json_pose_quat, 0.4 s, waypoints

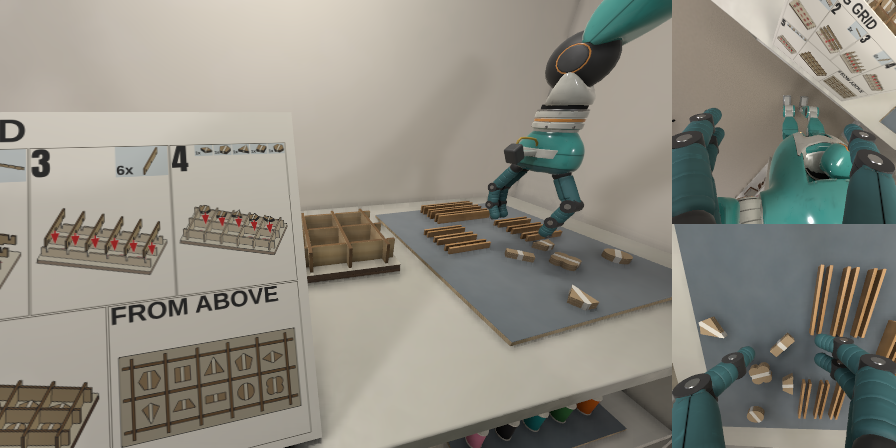R 203 -574 94, 1 0 -100, 91 -42 1, 64, tips 0 -40 146, 12 41 147, -12 41 147. L 338 154 454, 0 0 -100, 0 -100 0, 126, tips 0 75 145, 12 -74 147, -12 -74 147. Base. Head -46 25. Camera 171 -66 264, 63 -65 -42, -72 -70 0
{"right": {"position": [0.203, -0.574, 0.094], "rotation": [0.001, 0.842, 0.540, 0.003], "gripper": 0.064, "thumb": [0.000, -0.040, 0.146], "index": [0.012, 0.041, 0.147], "middle": [-0.012, 0.041, 0.147]}, "left": {"position": [0.338, 0.154, 0.454], "rotation": [0.000, -1.000, 0.000, 0.000], "gripper": 0.126, "thumb": [0.000, 0.075, 0.145], "index": [0.012, -0.074, 0.147], "middle": [-0.012, -0.074, 0.147]}, "base": [0.000, 0.000, 0.000], "head": [-0.798, 0.438]}

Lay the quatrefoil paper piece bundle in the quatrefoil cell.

{"right": {"position": [0.133, -0.623, 0.082], "rotation": [0.002, 0.791, 0.611, 0.001], "gripper": 0.050, "thumb": [0.000, -0.033, 0.146], "index": [0.012, 0.033, 0.147], "middle": [-0.012, 0.033, 0.147]}, "left": {"position": [0.338, 0.154, 0.455]}, "base": [0.001, 0.000, 0.000], "head": [-0.797, 0.437]}
